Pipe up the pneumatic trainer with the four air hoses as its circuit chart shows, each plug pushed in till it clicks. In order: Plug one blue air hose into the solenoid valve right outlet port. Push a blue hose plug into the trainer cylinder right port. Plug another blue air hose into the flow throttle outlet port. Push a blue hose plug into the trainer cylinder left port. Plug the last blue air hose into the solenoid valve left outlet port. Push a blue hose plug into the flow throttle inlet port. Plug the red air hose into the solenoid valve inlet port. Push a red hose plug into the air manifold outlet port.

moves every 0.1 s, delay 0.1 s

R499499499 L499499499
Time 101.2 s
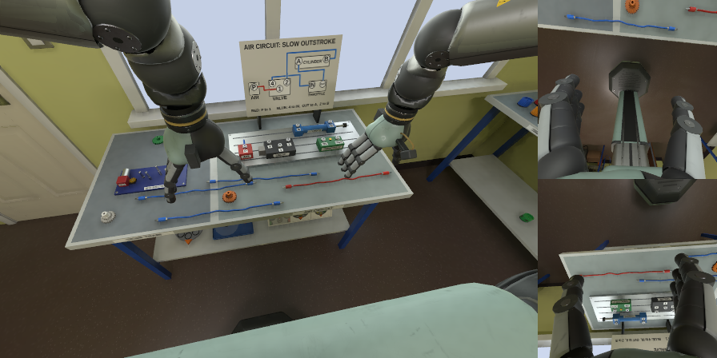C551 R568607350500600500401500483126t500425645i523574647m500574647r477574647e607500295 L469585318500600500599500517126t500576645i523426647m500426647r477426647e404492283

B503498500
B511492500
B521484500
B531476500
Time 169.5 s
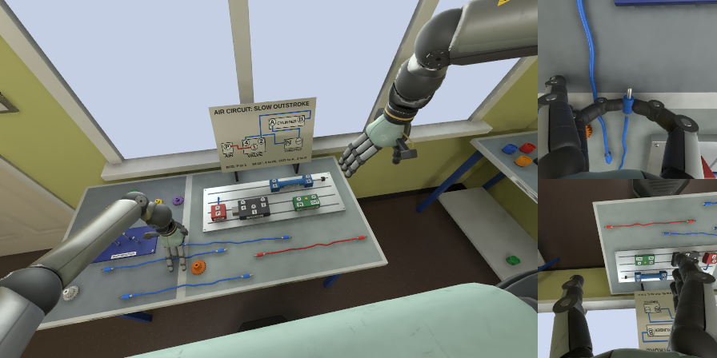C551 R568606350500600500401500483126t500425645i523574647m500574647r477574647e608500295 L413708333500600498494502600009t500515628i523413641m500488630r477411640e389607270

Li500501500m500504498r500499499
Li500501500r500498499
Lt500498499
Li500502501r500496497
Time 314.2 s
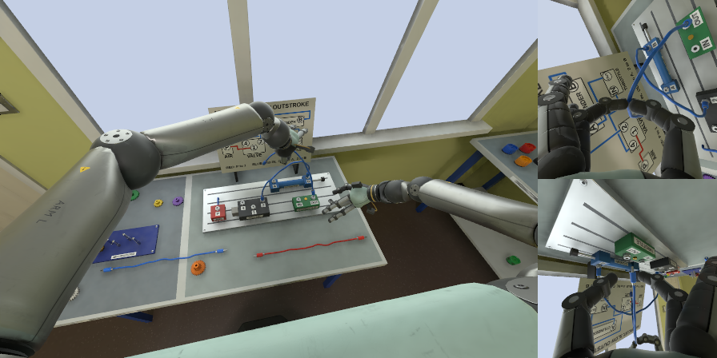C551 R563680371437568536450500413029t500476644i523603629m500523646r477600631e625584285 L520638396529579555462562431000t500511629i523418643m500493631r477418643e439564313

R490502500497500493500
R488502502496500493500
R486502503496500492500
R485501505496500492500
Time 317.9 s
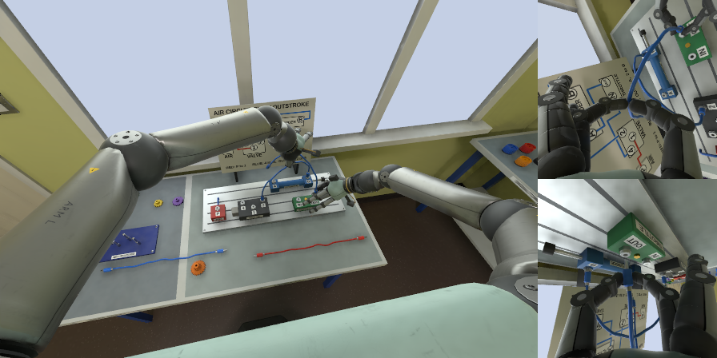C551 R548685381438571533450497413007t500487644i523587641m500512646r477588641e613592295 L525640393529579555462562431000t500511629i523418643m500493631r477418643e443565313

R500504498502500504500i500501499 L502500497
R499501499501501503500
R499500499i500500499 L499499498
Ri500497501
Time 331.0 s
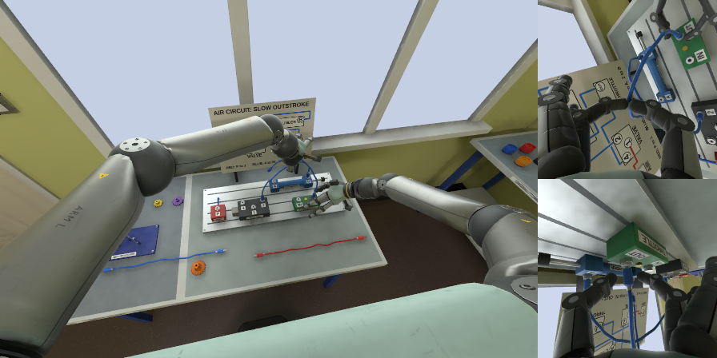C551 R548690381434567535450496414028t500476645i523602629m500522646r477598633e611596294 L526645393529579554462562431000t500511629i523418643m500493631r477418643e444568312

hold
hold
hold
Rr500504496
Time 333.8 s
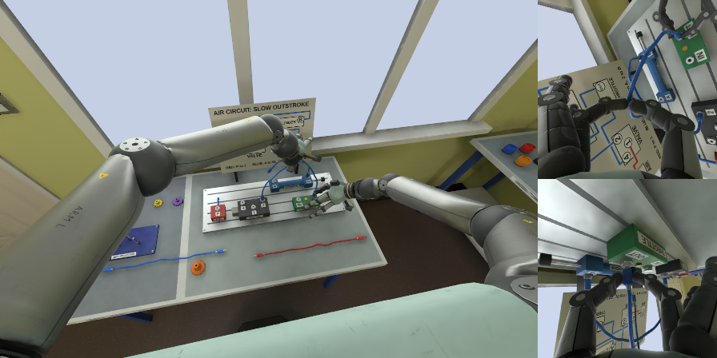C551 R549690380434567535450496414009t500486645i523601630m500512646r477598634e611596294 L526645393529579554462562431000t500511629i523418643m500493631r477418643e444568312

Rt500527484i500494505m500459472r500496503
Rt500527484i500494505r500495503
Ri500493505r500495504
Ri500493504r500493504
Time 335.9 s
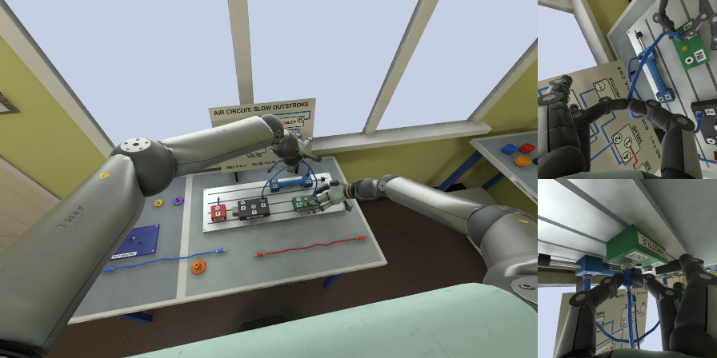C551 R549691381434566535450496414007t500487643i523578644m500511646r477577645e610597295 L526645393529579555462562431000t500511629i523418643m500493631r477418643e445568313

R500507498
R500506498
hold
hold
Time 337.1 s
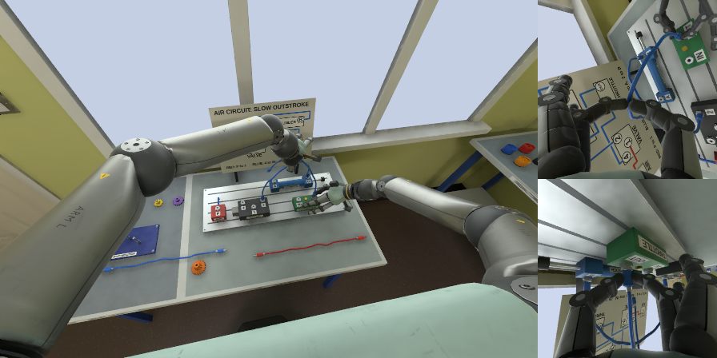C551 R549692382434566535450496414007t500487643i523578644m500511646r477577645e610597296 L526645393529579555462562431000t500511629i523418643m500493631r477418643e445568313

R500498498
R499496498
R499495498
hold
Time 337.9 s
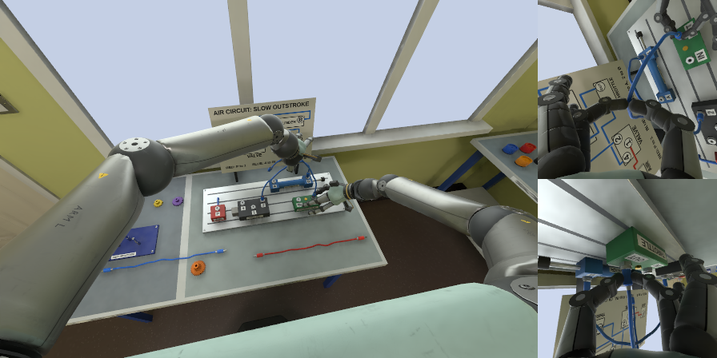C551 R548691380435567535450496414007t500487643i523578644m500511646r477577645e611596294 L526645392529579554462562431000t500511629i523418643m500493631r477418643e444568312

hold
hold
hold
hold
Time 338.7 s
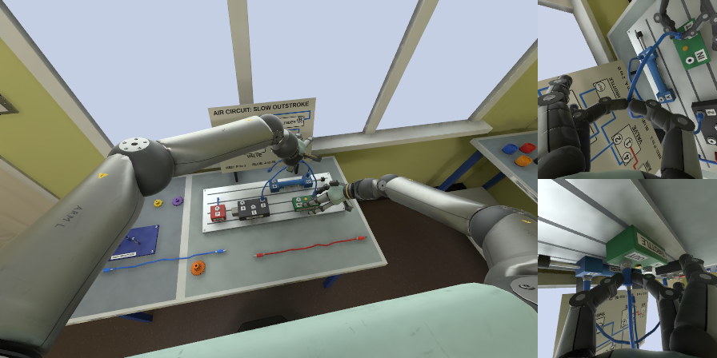C551 R548691380435567535450496414007t500487643i523578644m500511646r477577645e611596294 L526645392529579554462562431000t500511629i523418643m500493631r477418643e444568312

hold
hold
hold
hold
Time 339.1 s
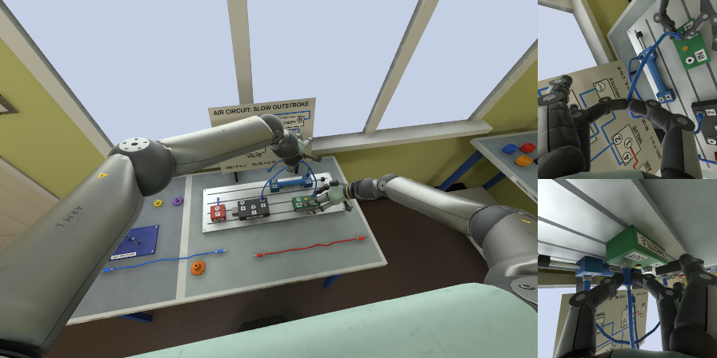C551 R548691380435567535450496414007t500487643i523578644m500511646r477577645e611596294 L526645393529579554462562431000t500511629i523418643m500493631r477418643e444568312

hold
hold
R500498498t500514494m500477489
R500500498t500499500m500499500
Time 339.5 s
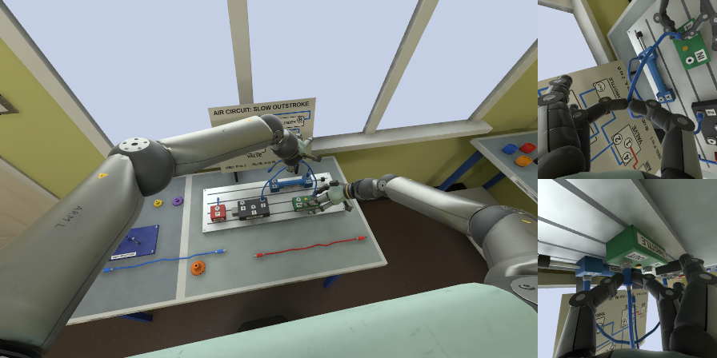C551 R548691380435567535450496414007t500487643i523578644m500511646r477577645e611596294 L526645392529579554462562431000t500511629i523418643m500493631r477418643e444568312

Rm500501500
hold
Rt500500499
Rt500499500i500502499m500500499r500502499
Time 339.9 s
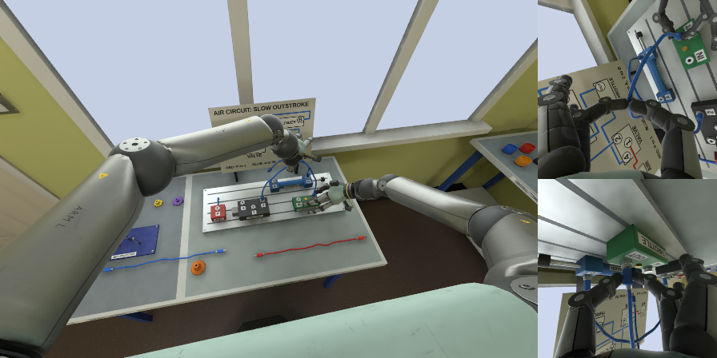C551 R548691381434567535450496414012t500485644i523578644m500514647r477577645e611596294 L526645393529579555462562431000t500511629i523418643m500493631r477418643e444568312

Rt500495500i500503499m500504499r500503499
Rt500489501i500513493m500509500r500512494
Ri500516490m500509500r500514492
Rt500495501i500516490m500505501r500514492
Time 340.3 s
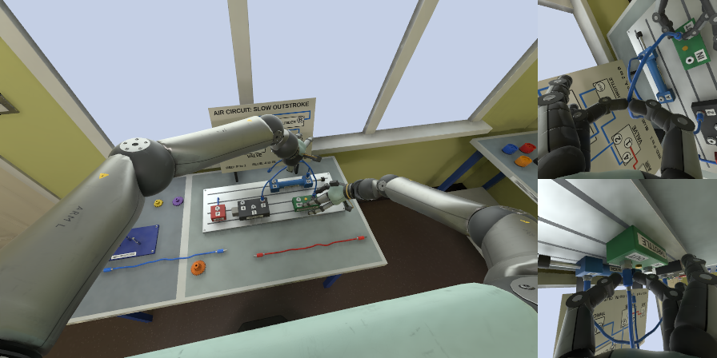C551 R548691381434567535450496414023t500479644i523586641m500520646r477585642e611596294 L526645393529579554462562431000t500511629i523418643m500493631r477418643e444568312

Ri500512492r500513491
Ri500507495r500510492
Ri500504497
hold
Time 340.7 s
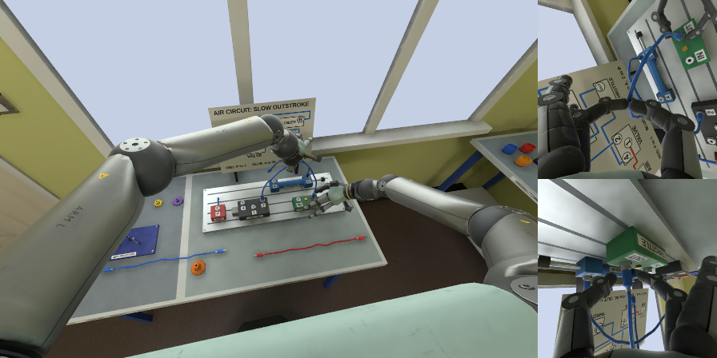C551 R549691380434567535450496414030t500476645i523601631m500523647r477599633e611596294 L526645393529579554462562431000t500511629i523418643m500493631r477418643e444568312

Rr500504496
R501498498i500501499
R505496496 L500499498
R509494494
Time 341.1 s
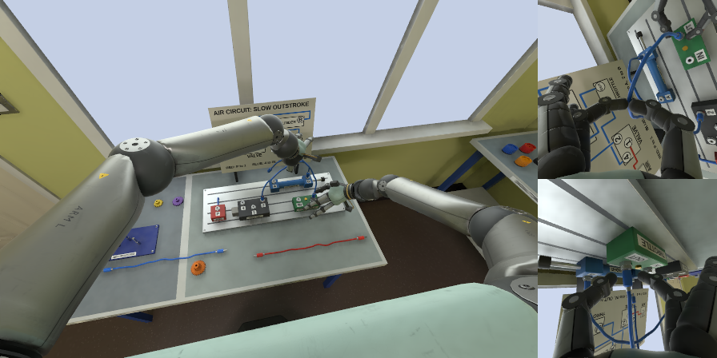C551 R550691380435567535450496414030t500476645i523602629m500523647r477598633e612596293 L526645393529579554462562431000t500511629i523418643m500493631r477418643e444568312

R514492493r500504496 L501499498
R517491492 L502500498
R516491490 L502500498
R512491489501502501500 L502500498
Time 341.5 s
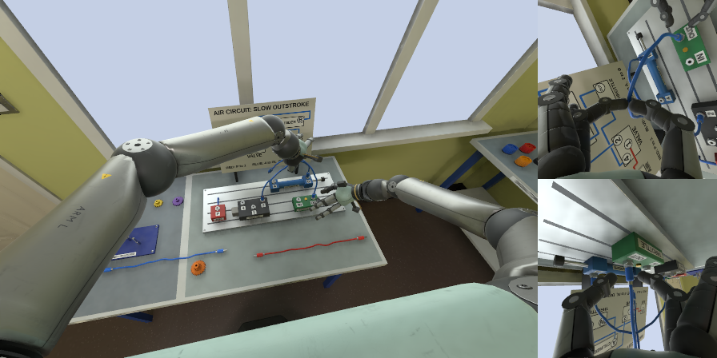C551 R556688377435567535450496414029t500476645i523602629m500523647r477598633e617592290 L527646393529579554462562431000t500511629i523418643m500493631r477418643e445568312

R504490488503507502500r500504496 L501499498
R495490487504511503500 L501499498
R487490487505513503500r500506494 L501499498
R483491489505513503500 L501500497
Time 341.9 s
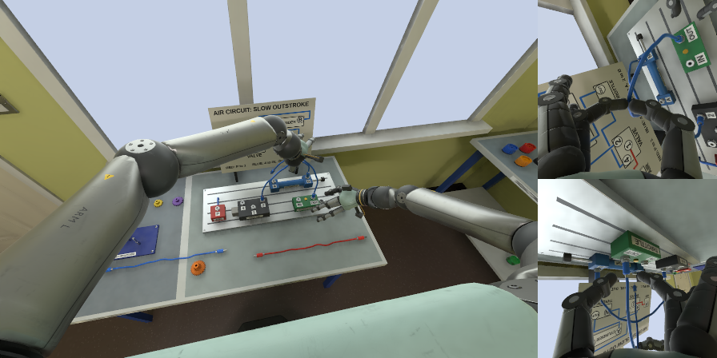C551 R555684372438563547438498421029t500476645i523603629m500523647r477598633e623591281 L528646393529579554462562431000t500511629i523418643m500493631r477418643e446568312

R481493491505512503500 L501500498
R480495492504512503500r500504496 L501500499
R478497492504511503500 L501500499
R479498493504510503500
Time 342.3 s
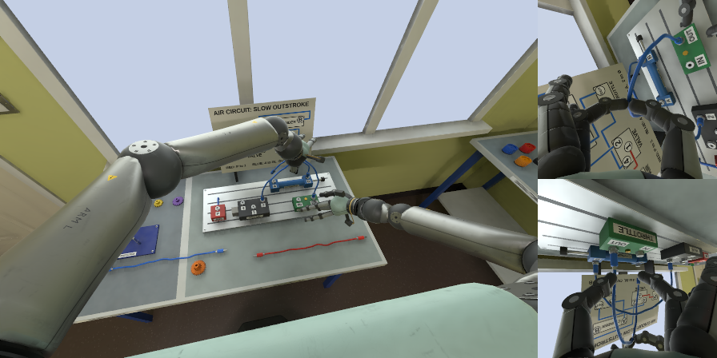C551 R547682370445557561425500433029t500476645i523603629m500523647r477599633e623595276 L529646393529579554462562431000t500511629i523418643m500493631r477418643e447569312

R479499494504510503500
R478499496504509502500
R478498500503507502500r500504496
R479498504503506502500e487516504 L499499498
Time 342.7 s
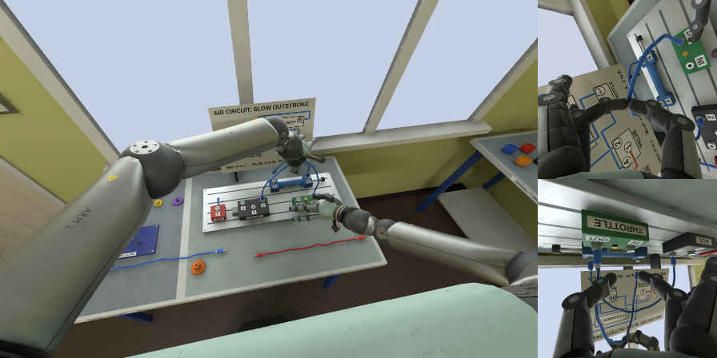C551 R538682369452552570417500444029t500476645i523603629m500523647r477598633e619602273 L529646393529579554462562431000t500511629i523418643m500493631r477418643e448569312

R480499506502506501500
R480500507502506501500r500504496
R481499507502506501500
R483499509502507502500
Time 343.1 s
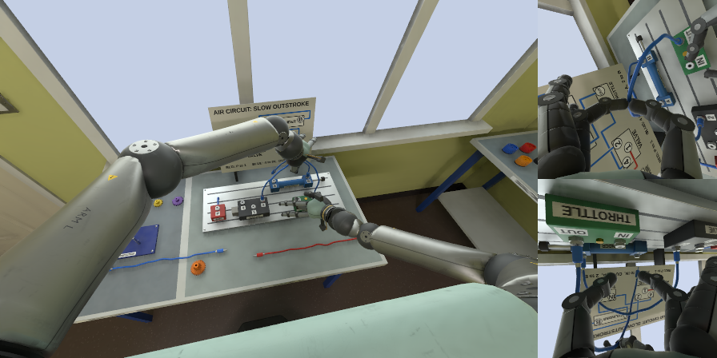C551 R530681373457549576413500451029t500476645i523603629m500523647r477598633e613608275 L529646393529579554462562431000t500511629i523418643m500493631r477418643e448569312

R486499513502509504500r500504496
R490501516502511506500
R493503518502513507500
R494506518501513508500
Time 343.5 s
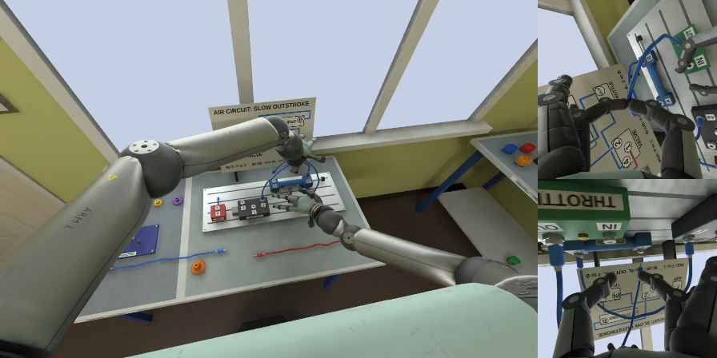C551 R526682380466544583406493466029t500476645i523603629m500523647r477598633e603617275 L529646393529579554462562431000t500511629i523418643m500493631r477418643e448569312

R494507517501513508500r500504496
R494506517501514508500
R494507516501514509500
R494506516501514509500
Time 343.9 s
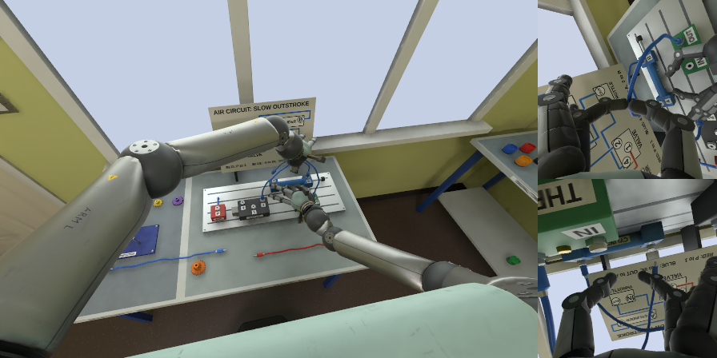C551 R525685388478539589403481484029t500476645i523603629m500523647r477597634e590624276 L529646393529579554462562431000t500511629i523418643m500493631r477418643e448569312

R493504516501514509500r500504496
R493502514501509508500
R492500513502499505500
R490499512503490502500
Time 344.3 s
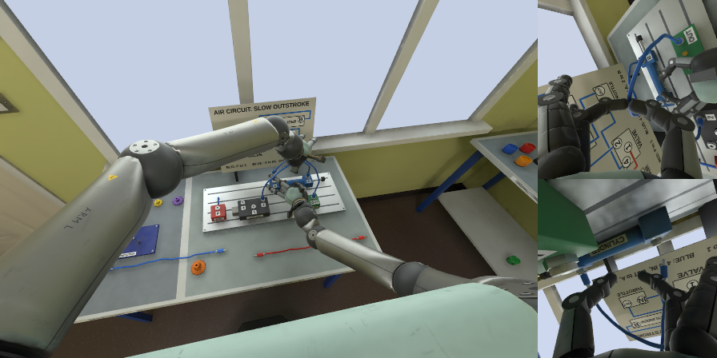C551 R522687395484535592405470495029t500476645i523603629m500523647r477597634e580628278 L530646393529579554462562431000t500511629i523418643m500493631r477418643e448569312

R487498511503486501500r500504497
R484497508503485501500
R481496506503485501500
R483497505503487500500r500504496
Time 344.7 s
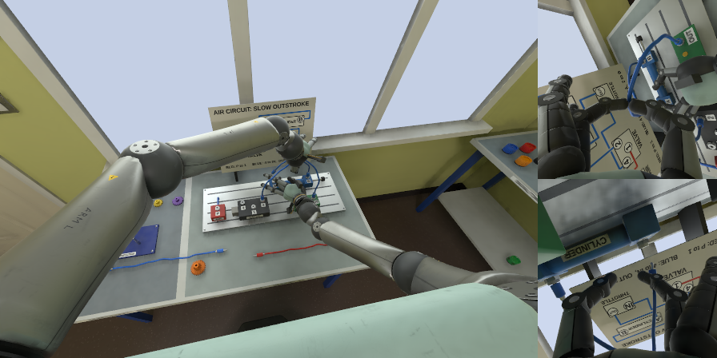C551 R515686399464530588409470473029t500476645i523603629m500523647r477599632e580625284 L529646392529579554462562431000t500511629i523418643m500493631r477418643e448569312

R487497503502491500500
R492497501501494500500r500504497
Rr500502498
Rr500503497
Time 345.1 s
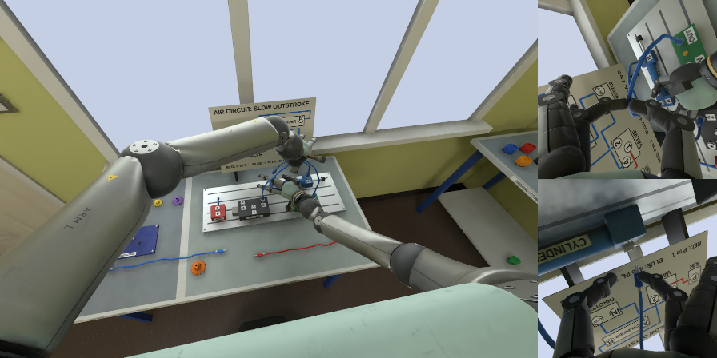C551 R511686401456529585411470464029t500476645i523603629m500523647r477601631e580623286 L529646392529579554462562431000t500511629i523418643m500493631r477418643e448569311

hold
hold
R498499499501500500500
R497498499503499500500
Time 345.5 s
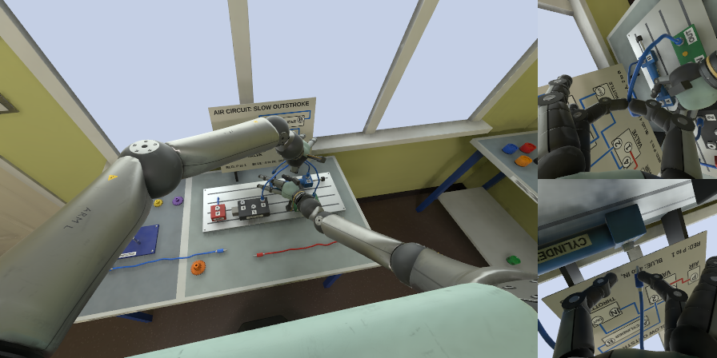C551 R511686401456528585412470464029t500476645i523603629m500523647r477602629e580623286 L529646392529579554462562431000t500511629i523418643m500493631r477418643e448569312

R496498498504499499500
R495498498505498499500
R494497498506498500500
R495496499506498500500
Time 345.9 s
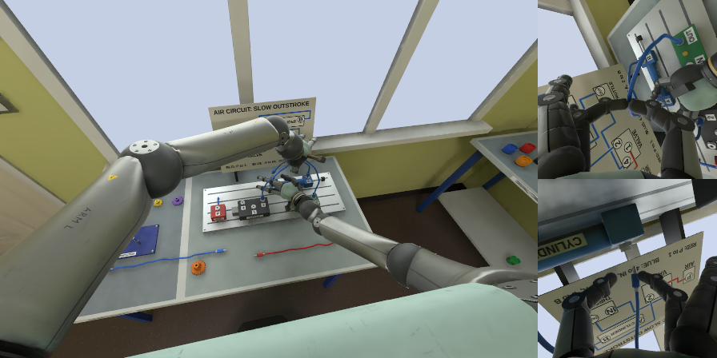C551 R509685401454522586412474460029t500476645i523603629m500523647r477603629e577624287 L529646392529579554462562431000t500511629i523418643m500493631r477418643e448569312

R495496499505498499500
R495494500505499499500
R494493503504499500500
R493493506
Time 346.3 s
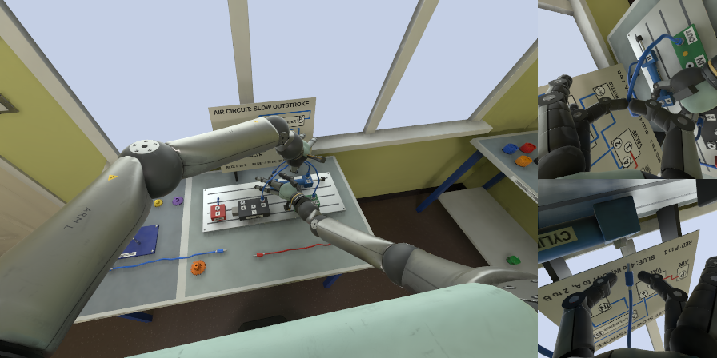C551 R507683401452517586413477456029t500476645i523603629m500523647r477603629e575625287 L529646392529579554462562431000t500511629i523418643m500493631r477418643e448569312

R495494507
R497495505
R498497502
R499498500
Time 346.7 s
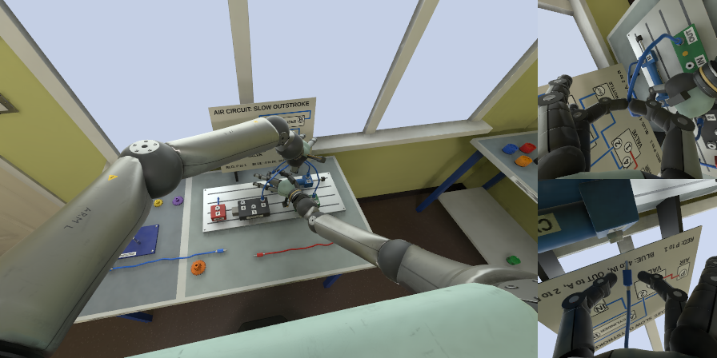C551 R506682404452516586413477456029t500476645i523603629m500523647r477603629e573624289 L529646392529579554462562431000t500511629i523418643m500493631r477418643e448569311

hold
hold
hold
hold
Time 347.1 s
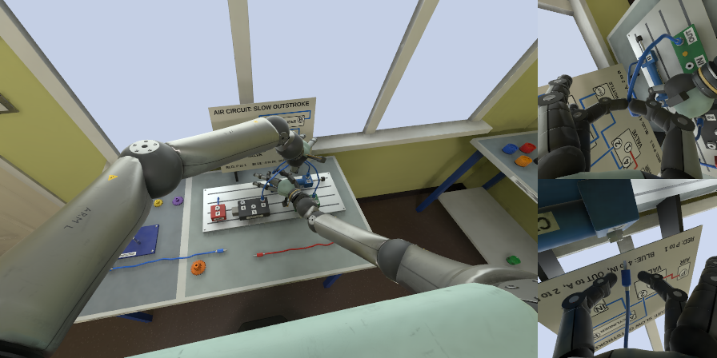C551 R506682404452516586413477456029t500476645i523603629m500523647r477603629e573624289 L529646392529579554462562431000t500511629i523418643m500493631r477418643e448569312

hold
hold
hold
hold
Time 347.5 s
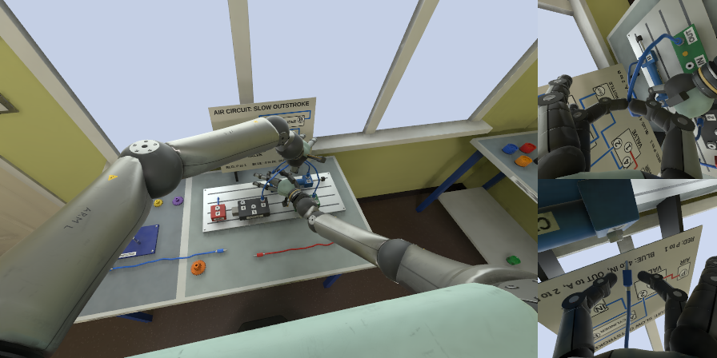C551 R506682404452516586413477456029t500476645i523603629m500523647r477603629e573624289 L529646392529579554462562431000t500511629i523418643m500493631r477418643e448569311

hold
hold
hold
hold
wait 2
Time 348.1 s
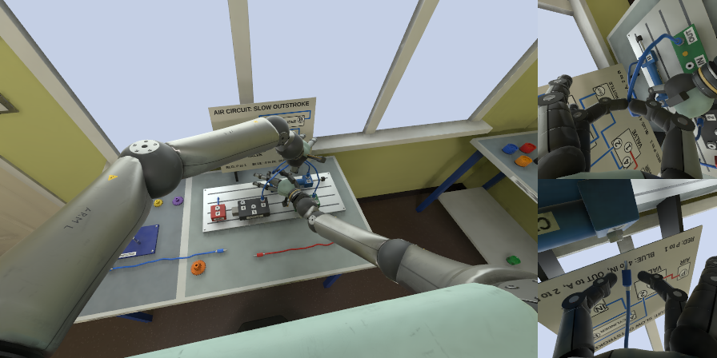C551 R506682404452516586413477456029t500476645i523603629m500523647r477603629e573624289 L529646392529579554462562431000t500511629i523418643m500493631r477418643e448569311

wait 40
R499498499t500502500m500497500
Rt500505500m500494500
Rt500505500
Rt500505500m500494500
Rt500505500m500494500
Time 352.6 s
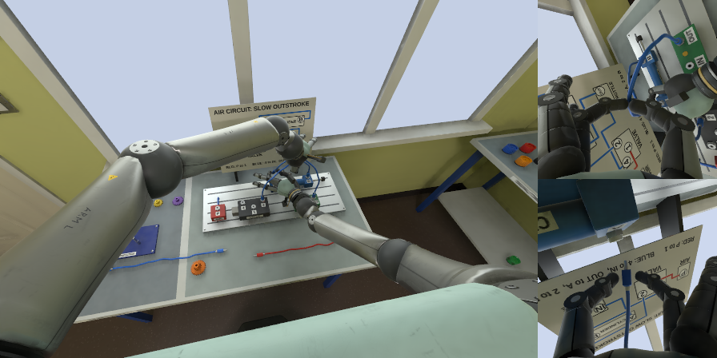C551 R506682404452516586413477456020t500480645i523603629m500518647r477603629e573624289 L529646392529579554462562431000t500511629i523418643m500493631r477418643e448569311

Rt500505500m500494500
R499499499t500505500m500494500
Rt500505500m500494499
Rt500510496i500498502m500483492r500498502
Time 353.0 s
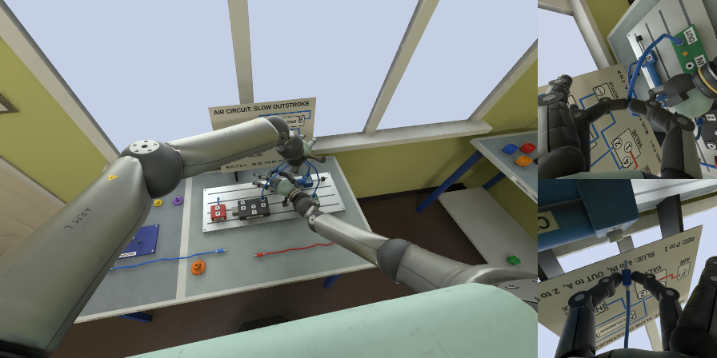C551 R506682404452516586413477456011t500484645i523603629m500513648r477603629e573624289 L529646392529579554462562431000t500511629i523418643m500493631r477418643e448569311

Rt500520490i500495504m500468481r500494505
Rt500528483i500494505m500458469
Ri500494505m500459471r500494505
Rt500527484i500494505m500458470r500494505
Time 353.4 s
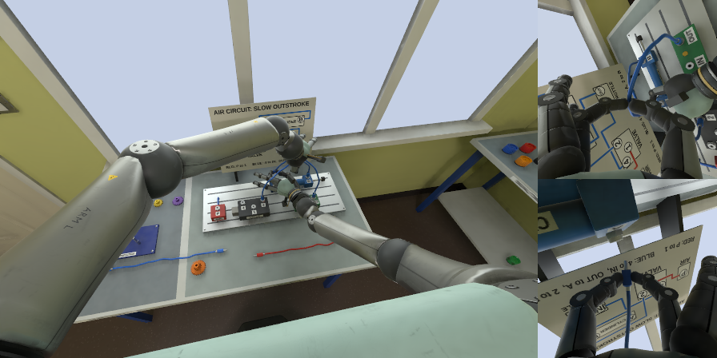C551 R506682404452516586413477456007t500487644i523598633m500511646r477598633e573624289 L529646392529579554462562431000t500511629i523418643m500493631r477418643e448569311

Ri500494505r500493505
Rt500526485i500493505r500493505
R500499498499500498500r500493504 L498499499
R500499498498500497500r500493504 L497499499
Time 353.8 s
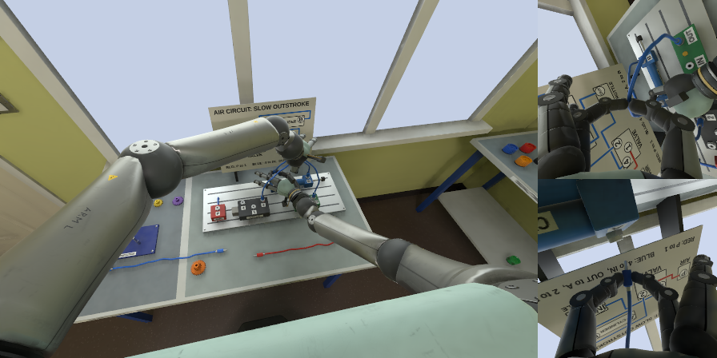C551 R506682404452517586413478456007t500487644i523590639m500511647r477590639e574624289 L529646392529579554462562431000t500511629i523418643m500493631r477418643e448569311

R500500498497499496500 L496499499
R501501498496499494500i500498501r500494503 L495500499
R501501497496499494500 L495500500
R500501497496499494500i500498501r500495502 L495500500e501497500
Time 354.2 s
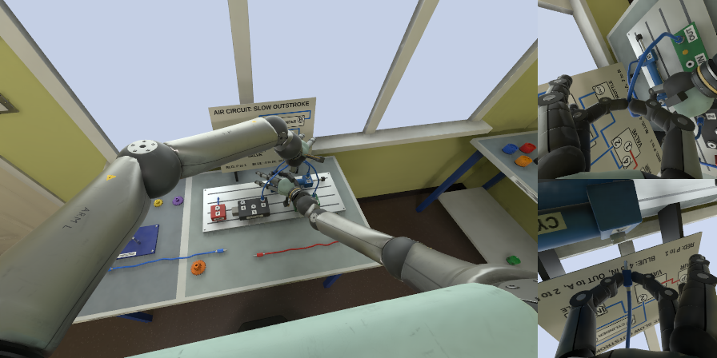C551 R506683404453525585412482456007t500487644i523588641m500511647r477583643e577622290 L528646393529579554462562431000t500511629i523418643m500493631r477418643e447569312

R500501497496499494500i500497502r500496502 L494500500
R500500497496499494500 L494499500
R499501497495499494500 L495500500
R499501498495499494500 L495499500
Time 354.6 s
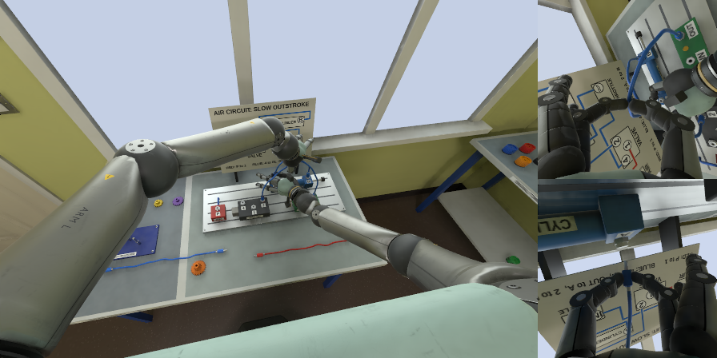C551 R507684403454534582411487456007t500487644i523585642m500511647r477578645e580620292 L526647394529579554462562431000t500511629i523418643m500493631r477418643e446568312

R499501498496499494500i500501499 L495500500
R500501497496499494500 L496500500
R499501497496499494500 L496500499
R499501498496500494500i500498501 L495499499
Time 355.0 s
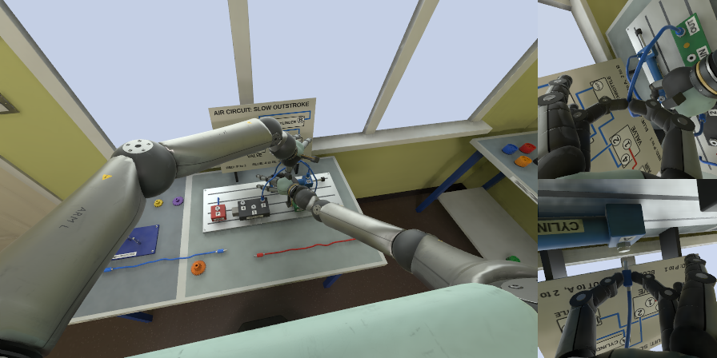C551 R507686402456543579411491456007t500487644i523585642m500511647r477578645e582618293 L525648394529579554462562431000t500511629i523418643m500493631r477418643e445569312

R498500498495499494500 L495499499
R497500498495499494500 L495499500
R497500498497499495500i500497501 L496500500
R497500498498500497500 L496500499
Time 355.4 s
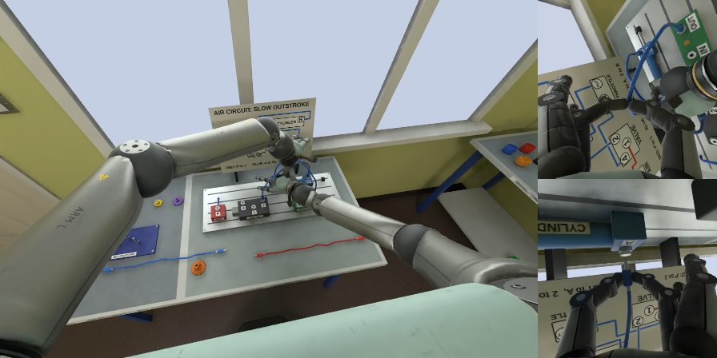C551 R506687402460552575411496455007t500487644i523583643m500511647r477578645e582617296 L523648395529579555462562431000t500511629i523418643m500493631r477418643e444569312

hold
Ri500497501
hold
hold
hold
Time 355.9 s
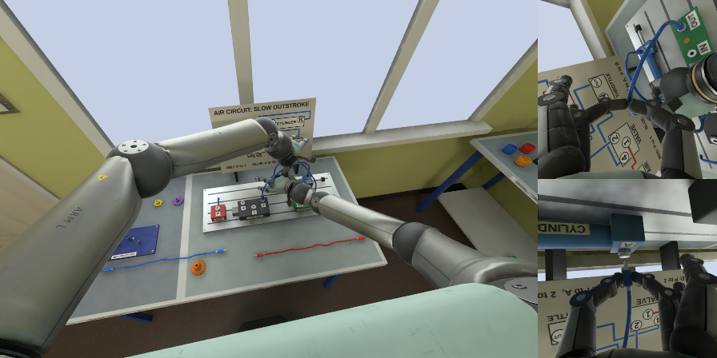C551 R506687402461554575411497455007t500487644i523579645m500511647r477578645e582617296 L522648395529579554462562431000t500511629i523418643m500493631r477418643e443569312

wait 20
R499500499
R499502499 L498499499
R499502499 L498500499
R500502499 L497501499
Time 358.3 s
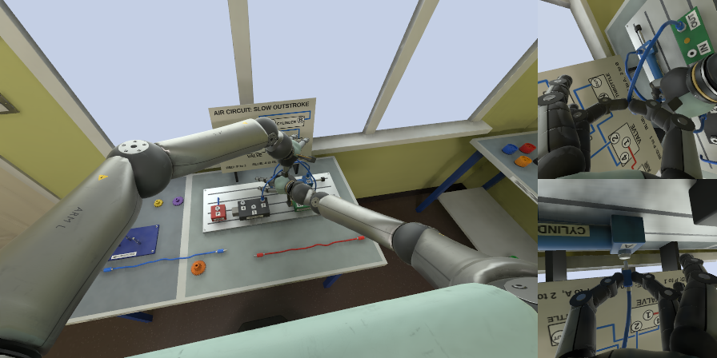C551 R506688402461554575411497455007t500487644i523579645m500511647r477578645e581617296 L522648395529579554462562431000t500511629i523418643m500493631r477418643e443569312

R500502499 L497501499
R500502499
R499501499 L498500499
R499501499 L497501499
